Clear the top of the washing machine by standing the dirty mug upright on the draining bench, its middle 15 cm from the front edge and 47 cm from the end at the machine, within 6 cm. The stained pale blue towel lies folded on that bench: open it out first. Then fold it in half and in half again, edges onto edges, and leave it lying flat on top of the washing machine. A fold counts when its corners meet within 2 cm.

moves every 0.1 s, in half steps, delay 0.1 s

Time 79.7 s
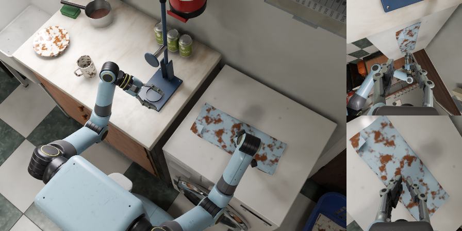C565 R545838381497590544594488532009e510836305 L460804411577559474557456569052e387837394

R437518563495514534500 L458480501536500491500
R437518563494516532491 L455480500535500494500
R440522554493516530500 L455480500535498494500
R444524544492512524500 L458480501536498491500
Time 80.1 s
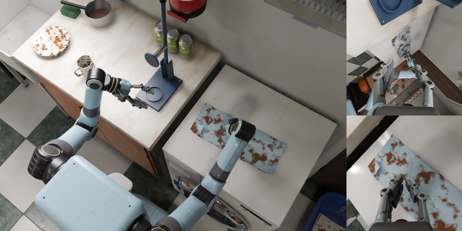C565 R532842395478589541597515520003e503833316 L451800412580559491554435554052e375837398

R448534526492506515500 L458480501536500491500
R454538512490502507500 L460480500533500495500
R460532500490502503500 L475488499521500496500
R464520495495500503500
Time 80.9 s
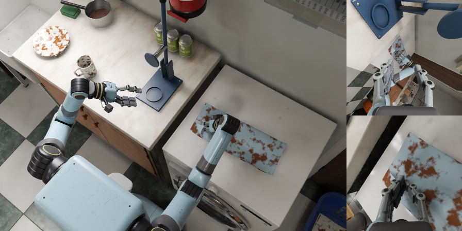C565 R513852401465587534594533513000e492836321 L441795412584554509548419533052e351832402

R473492495505498515500
R474486497504498516500
R471486496503498514500
R470490495500498513500
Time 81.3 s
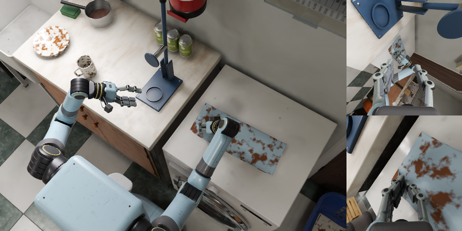C565 R507851400455581537589542516000e491838319 L441795412584554509548419533052e351832402

R466496495500498513500
R464502495502498513500
R464506495501498511500
R464508495499498512500
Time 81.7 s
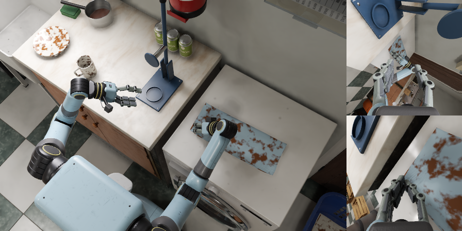C565 R499850399447576537585550517000e488840318 L441795412584554509548419533052e351832402

R464508495502500513500
R466502495504500512500
R478480495506502508500
R492458497510506502500
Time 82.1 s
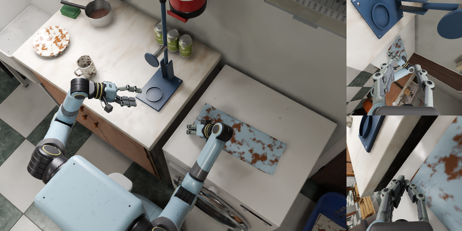C565 R492852398440571538580557518000e484843316 L441795412584554509548419533052e351832402

R502444499513506498500
R504442500513504498500
R503464501
R501488502
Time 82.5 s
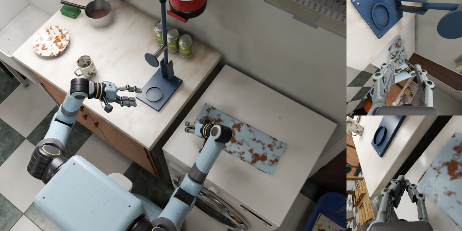C565 R491841398442568546581556520000e484843316 L441795412584554509548419533052e351832402

hold
hold
hold
hold
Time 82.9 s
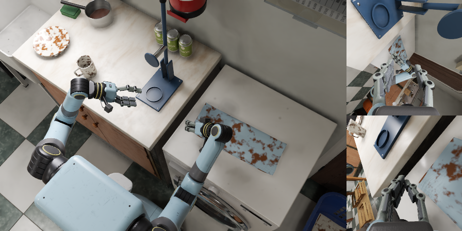C565 R491839398442567546581556520000e484842316 L441795412584554509548419533052e351832402

hold
L501500497
hold
hold
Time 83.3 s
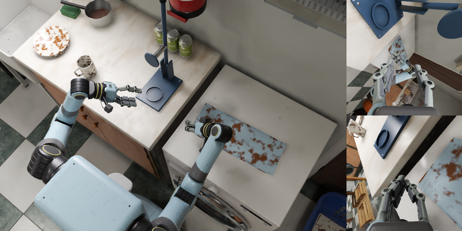C565 R491839398442567546581556520000e484842316 L441795412584554509548419533052e352832402

hold
R533500490499510489500
R568500480497522477500
R581498475497524472500
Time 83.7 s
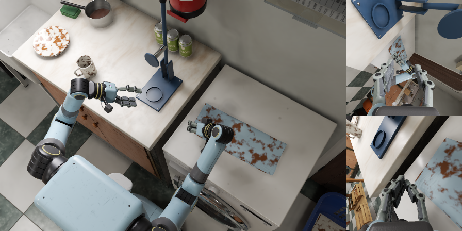C565 R496840397448571549585551515000e485843315 L441795412584554509548419533052e352832402

R580498476496524473500
R579500479495524471500
R578500477496524470500
R580498476496526470500
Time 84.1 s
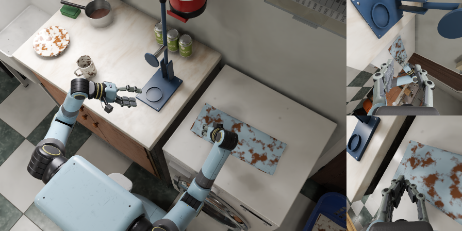C565 R513840392473580553594533498000e491843311 L441795412584554509548419533052e352832402

R581498475496526470500
R580498476496524470500
R580498476495524471500
R581496475495526471500
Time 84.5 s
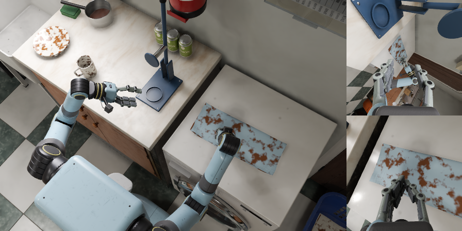C565 R531839387501584554597512479000e495844308 L441795412584554509548419533052e352832402

R580496476496526470500
R579496474496524470500
R579498474496524473500
R575504476496522475500
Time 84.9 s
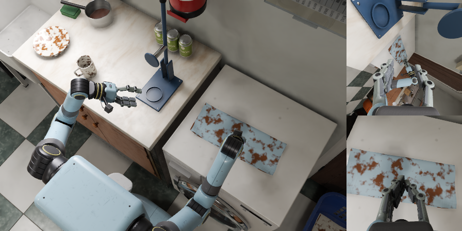C565 R548839381528583548592492461000e497844305 L441795412584554509548419533052e352832402

R569514477497518477500
R559530480497512486500
R547542483499506494500
R536546487
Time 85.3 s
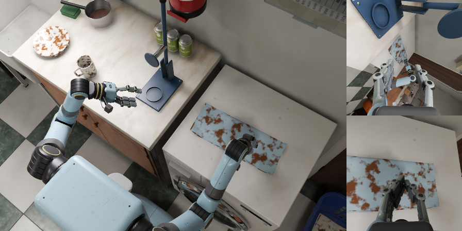C565 R562843377543579543585480452000e500845300 L441795412584554509548419533052e352832402

R524544490
R511536495
R501526497
R499514498
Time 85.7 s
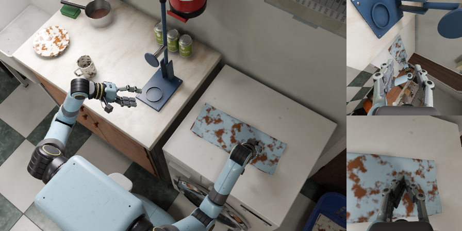C565 R567852375544579543585479451000e502847295 L441795412584554509548419533052e352832402

R499514498
R500514500498500501500
hold
hold
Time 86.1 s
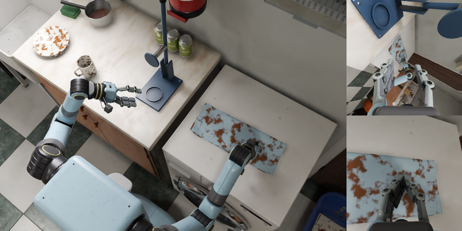C565 R567852375545578543585479451000e501847294 L441795411584554509548419533052e352832402

R515514481
R531512464
R540512455
R542512454
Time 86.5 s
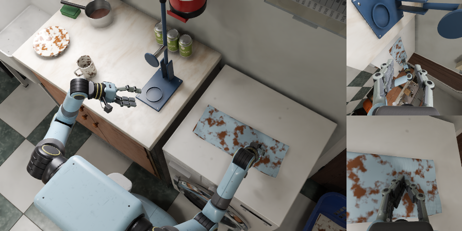C565 R570852371545578543585479451000e504847290 L440795412584554509548419533052e352832402

R540512455
R540512455
R540512455
R540512455
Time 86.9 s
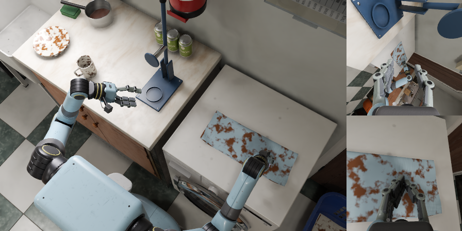C565 R579852362544578543585479451000e512844280 L441795412584554509548419533052e352832402

R542512454
R542512454
R540512455498502501500
R540512455
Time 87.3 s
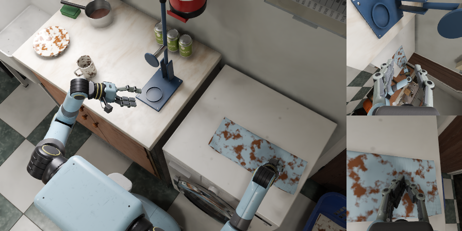C565 R587852353544578543585479451000e519840269 L441795412584554509548419533052e352832402

R540510455
R539508456
R524496472
R511478490498500501533
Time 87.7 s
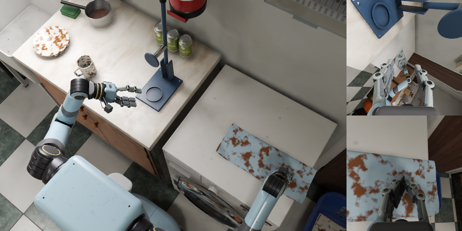C565 R595852344544579543584479451000e524835260 L441795412584554509548419533052e352832402

R502450499
R498428501499500498540
R500420500500500500540
R500426500500500500540
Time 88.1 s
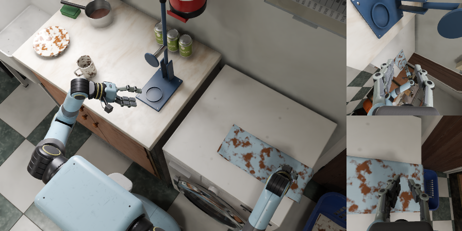C565 R595840344545579542584479451028e528831260 L441795412584554509548419533052e352832402

R500454500500500500532
R500484500
hold
R500500500
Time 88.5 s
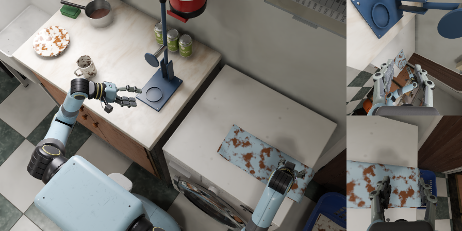C565 R595832344544579542585479451067e531827262 L441795412584554509548419533052e352832402

hold
hold
hold
hold
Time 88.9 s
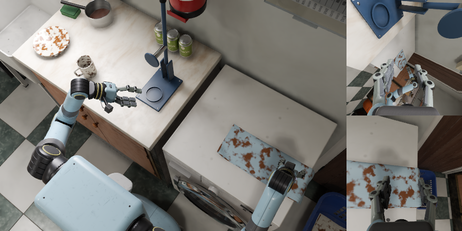C565 R595832344544579542585479451067e531827262 L441795412584554509548419533052e352832402

hold
hold
hold
R500500500
R505500502504500498500
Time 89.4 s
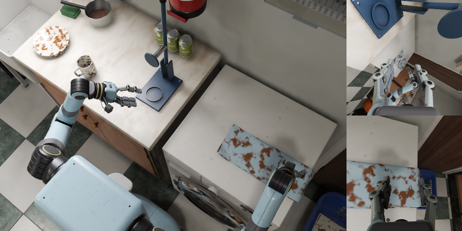C565 R595832344544579542585479451067e531827262 L441795412584554509548419533052e352832402

R512500505506502495500
R519502506510504493500
R527504509513504491500
R534504510519504488500
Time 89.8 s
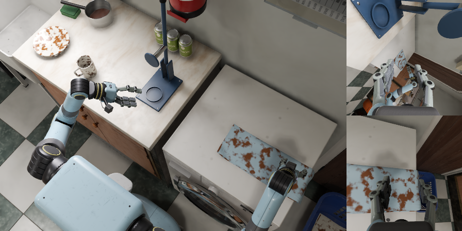C565 R598833345547576545583479449067e531828261 L441795412584554509548419533052e352832402

R538502508521504485500
R542500508525504483500
R546498506528504479500
R546494502530504479500
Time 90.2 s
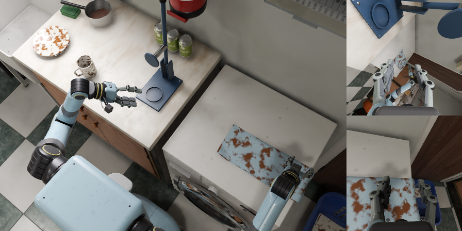C565 R606833347556563554579479443067e530828257 L441795412584554509548419533052e352832402

R543490496530504476500
R547486488528502471500
R555482472522502460500
R558476460513500451500
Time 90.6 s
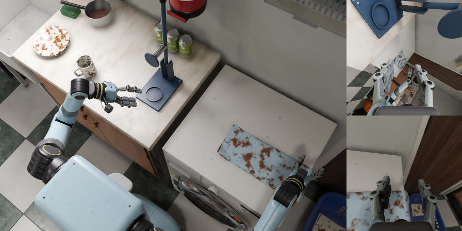C565 R616832347567539564574478436067e528829251 L441795412584554509548419533052e352832402

R550474453507498447500
R535474454502494445500
R521480456496488444500
R511488454486484440500
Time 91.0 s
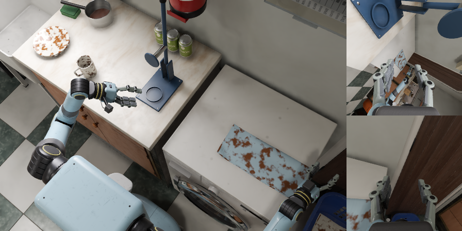C565 R627826337574508567563456435067e527827244 L441795412584554509548419533052e352832402

R502500450471482434500
R494516452460480433500
R484530454456476439500
R473538460456474448500
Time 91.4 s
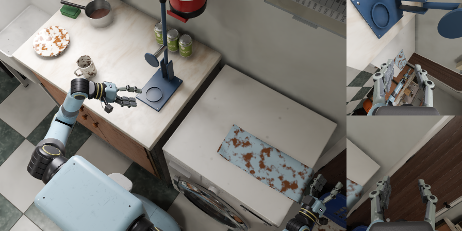C565 R628826327563489577540420455067e527824237 L441795412584554509548419533052e352832402

R468542462458474456500
R469546464462474465500
R471544468469476473500
R474538470474478479500
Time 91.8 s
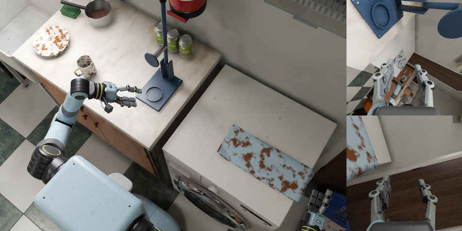C565 R622836318543497590514402489067e527819232 L441795412584554509548419533052e352832402

R479530475479482486500
R486520485487490491500
R494508492494496496500
hold
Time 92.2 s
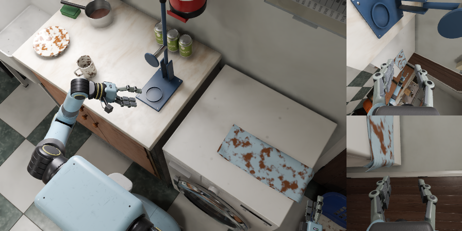C565 R617843313532507594503400506067e528817230 L441795412584554509548419533052e352832402

hold
hold
hold
R500532500
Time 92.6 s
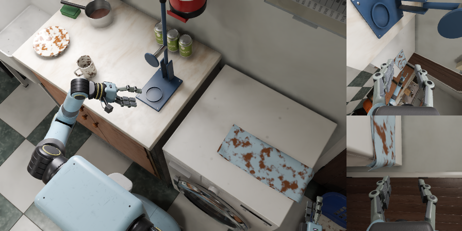C565 R617843313531507595502400507067e528817230 L441795412584554509548419533052e352832402

R498566501
R498582501502500499500
R498574501
R499546503
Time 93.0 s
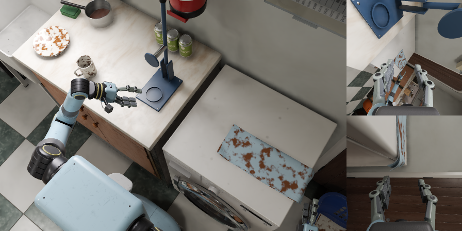C565 R617857313531506595502400506067e527824237 L441795412584554509548419533052e352832402

hold
hold
hold
R500500518
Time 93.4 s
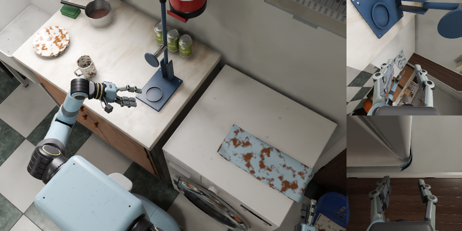C565 R617860313531506595502400506067e527827242 L441795412584554509548419533052e352832402

R502500535
R504498543
R505498542
R503500541
